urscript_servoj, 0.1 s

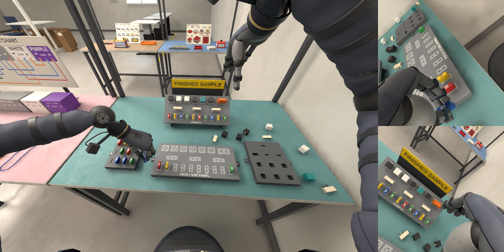R joints 105 34 -60 106 -104 111 -115, 494 -123 399, 0 0 -100, 100 0 0, 96, tips 15 -12 123, 21 106 124, 4 106 125, -13 107 122, -28 104 102. L joints 92 63 -102 116 112 -57 -50, 412 184 92, 0 6 -100, 7 100 6, 5, tips 15 -37 124, 23 -56 126, 6 -56 125, -10 -43 56, -22 -41 51. Torso joints 691. Base. Head 0 45. Camera 131 0 555, 71 0 -71, 0 -100 0
servoj([1.8265, 0.5870, -1.0409, 1.8543, -1.8137, 1.9429, -2.0070]) # right
rq_move(0) # right
set_thumb([0.015, -0.012, 0.123]) # right
set_index([0.021, 0.106, 0.124]) # right
set_middle([0.004, 0.106, 0.125]) # right
set_ring([-0.013, 0.107, 0.122]) # right
set_little([-0.028, 0.104, 0.102]) # right
servoj([1.6119, 1.1005, -1.7819, 2.0329, 1.9600, -0.9871, -0.8739]) # left
rq_move(243) # left
set_thumb([0.015, -0.037, 0.124]) # left
set_index([0.023, -0.056, 0.126]) # left
set_middle([0.006, -0.056, 0.125]) # left
set_ring([-0.010, -0.043, 0.056]) # left
set_little([-0.022, -0.041, 0.051]) # left
set_torso([0.691])
set_base([0.000, 0.000, 0.0000])
set_head([0.0015, 0.7855])

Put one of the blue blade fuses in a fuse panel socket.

servoj([1.8284, 0.5863, -1.0398, 1.8521, -1.8125, 1.9439, -2.0082]) # right
servoj([1.6135, 0.9968, -1.7847, 2.0661, 1.8948, -0.9254, -0.7265]) # left
rq_move(255) # left
set_thumb([0.016, -0.048, 0.120]) # left
set_index([0.022, -0.051, 0.124]) # left
set_middle([0.006, -0.049, 0.123]) # left
set_ring([-0.010, -0.044, 0.055]) # left
set_little([-0.021, -0.041, 0.051]) # left
set_base([0.000, 0.000, 0.0001])
